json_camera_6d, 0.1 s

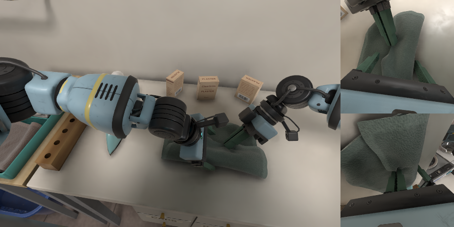R 175 88 489, -60 66 45, -14 47 -87, 3. L 118 103 479, 59 44 68, -15 88 -45, 94. Base. Head 9 49. Camera 1281, 0 -66 -75
{"right": {"position": [0.175, 0.088, 0.489], "rotation": [0.787, 0.588, 0.187, -0.141, 0.466, -0.873], "gripper": 0.003}, "left": {"position": [0.118, 0.103, 0.479], "rotation": [0.797, -0.166, -0.581, -0.145, 0.881, -0.451], "gripper": 0.094}, "base": [0.000, 0.000, 0.000], "head": [0.152, 0.849]}

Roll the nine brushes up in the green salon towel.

{"right": {"position": [0.175, 0.089, 0.489], "rotation": [0.787, 0.588, 0.185, -0.141, 0.464, -0.875], "gripper": 0.002}, "left": {"position": [0.117, 0.104, 0.479], "rotation": [0.797, -0.174, -0.579, -0.146, 0.874, -0.463], "gripper": 0.094}, "base": [0.000, 0.000, 0.000], "head": [0.154, 0.849]}
